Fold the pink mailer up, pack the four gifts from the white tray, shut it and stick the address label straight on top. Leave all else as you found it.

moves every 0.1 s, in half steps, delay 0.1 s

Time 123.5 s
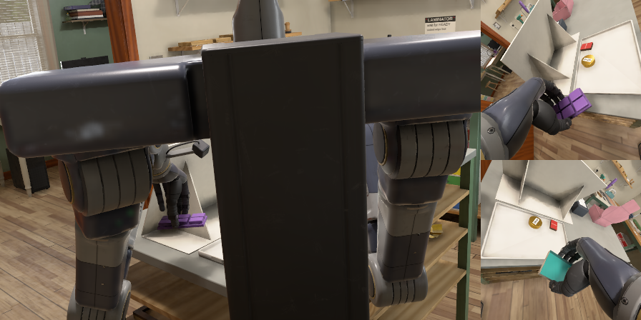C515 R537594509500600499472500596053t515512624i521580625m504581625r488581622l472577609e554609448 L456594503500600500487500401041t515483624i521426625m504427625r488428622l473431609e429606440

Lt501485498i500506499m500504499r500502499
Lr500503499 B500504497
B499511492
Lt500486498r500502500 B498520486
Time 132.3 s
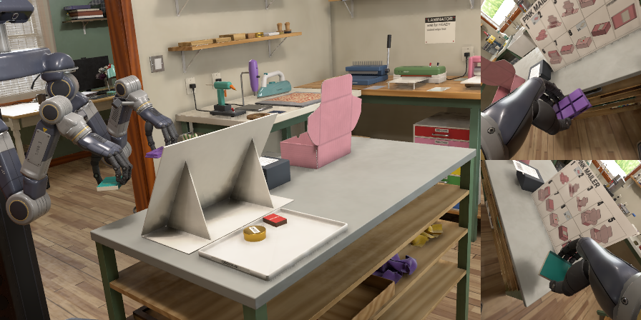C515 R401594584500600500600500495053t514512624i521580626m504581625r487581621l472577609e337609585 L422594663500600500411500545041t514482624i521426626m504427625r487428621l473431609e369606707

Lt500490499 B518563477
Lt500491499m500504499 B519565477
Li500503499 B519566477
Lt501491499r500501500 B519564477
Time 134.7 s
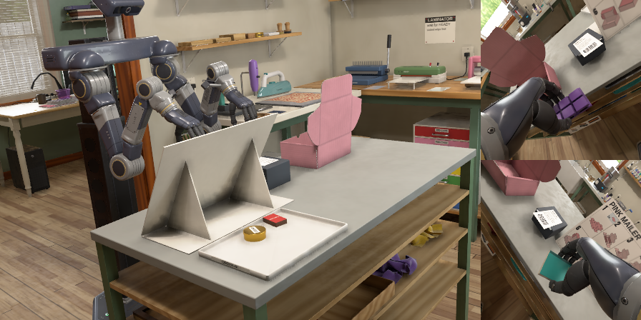C515 R449594654500600500595500470053t515512624i521580626m504581625r487581621l472577609e387609672 L490594725500600500425500567041t515483625i521426625m504427625r487428622l473431609e451606781

B514564483
B515566483
Lt500488498 B515567483
Lr500502499 B514567483
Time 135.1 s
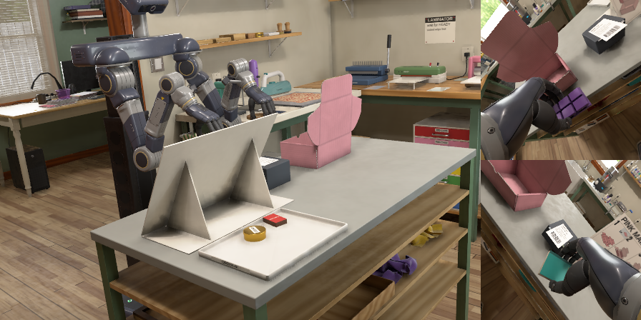C515 R465594672500600500594500465053t515512624i521580626m504581625r487581621l472577609e403609693 L509594741500600500429500570041t515482624i521426625m504427625r487428622l473431609e472606798

B514565483
B514562483
B513559484
B512555486
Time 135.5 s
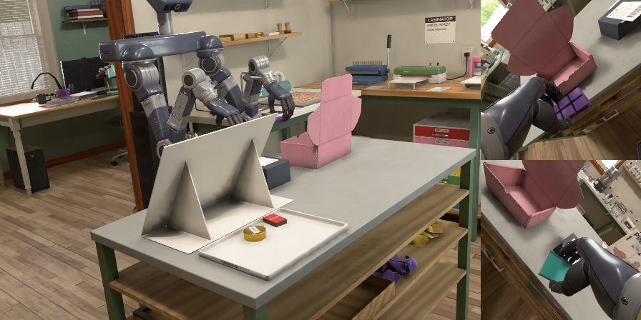C515 R481594689500600500591500460053t515512624i521580626m504581625r487581621l472577609e421609713 L529594755500600499433500574041t515482624i521426625m504427625r487428621l473431609e495606815

B510550488
B509544489
B508538490
B506530492
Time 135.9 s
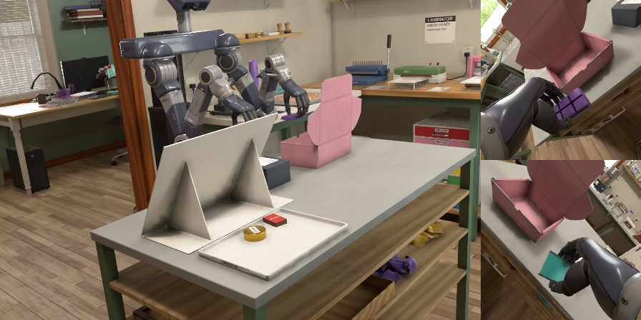C515 R493594701500600500590500456053t515512624i521580626m504581625r487581621l472577609e435609728 L544595766499600499436500577041t515482624i521426625m504427625r487428621l473431609e513606827

B505522494
B503515496
hold
hold
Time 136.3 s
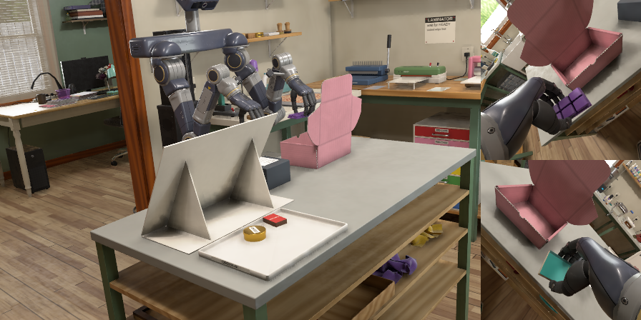C515 R499594706500600500589500455053t515512624i521580626m504581625r487581621l472577609e442609735 L550595769499600499437500578041t515482624i521426625m504427625r487428621l473431609e522606832

hold
hold
hold
hold
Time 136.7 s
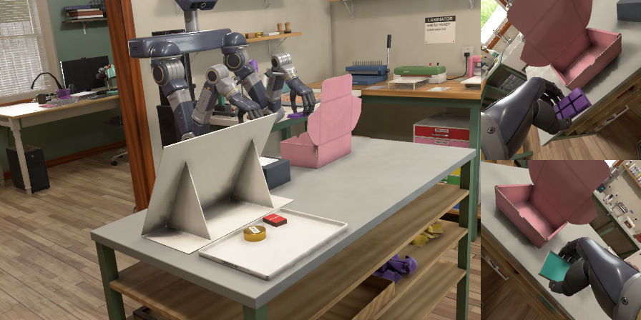C515 R498594706500600500589500455053t515512624i521580626m504581625r487581621l472577609e442609735 L549594769500600500437500578041t515482624i521426625m504427625r487428621l473431609e522606832

hold
Lt499488498m500505499r500501500
hold
hold
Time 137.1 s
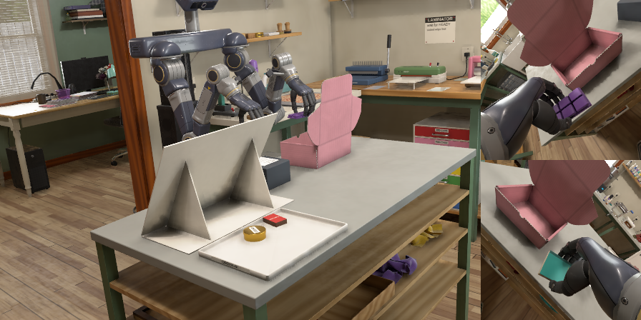C515 R498594706500600500589500455053t515512624i521580626m504581625r487581621l472577609e442609735 L550594769500600500437500578041t515482624i521426625m504427625r487428621l473431609e522606832

R554504507500508500500
R613508512500516500500
R639510514500518500500
R643514514500520500500
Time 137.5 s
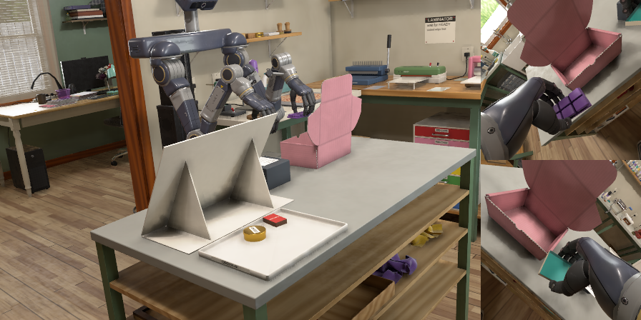C515 R514596707500600501585500448053t515512624i521580626m504581625r487581621l472577609e447607735 L550594769500600500437500578041t515482624i521426625m504427625r487428621l473431609e522606832

R635518510498520500500
R623522507498516498500
R600532504498512496500t499518498
R574546504498510498500
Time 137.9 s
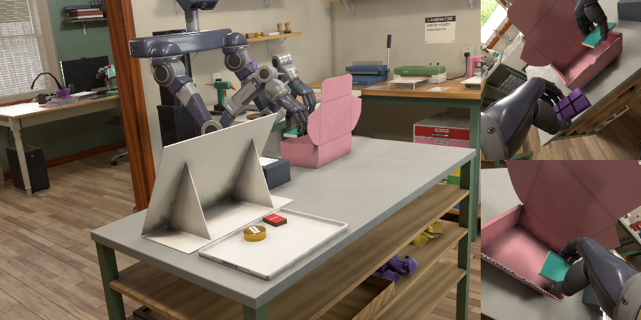C515 R543601709499600501578501437053t515512624i521580626m504581625r487581621l472577609e462599734 L550594769500600500437500578041t515482624i521426625m504427625r487428621l473431609e522606832

R546562499500506498500
R526574495
R512572493
R506562494
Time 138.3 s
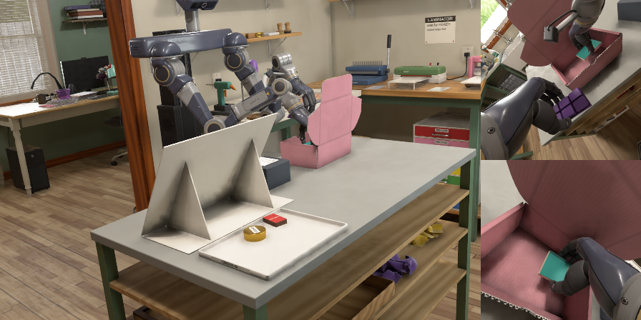C515 R553615708499600501576501435053t515512624i521580626m504581625r487581621l472577609e464598736 L550594769500600500437500578041t515482624i521426625m504427625r487428621l473431609e522606832

R502550496
R500538500t500514498i500494499m500496499r500497500
R498520502t500505500i500498500m500498500r500499500
R498504502t500499500i500501500m500501500r500501500l500501500
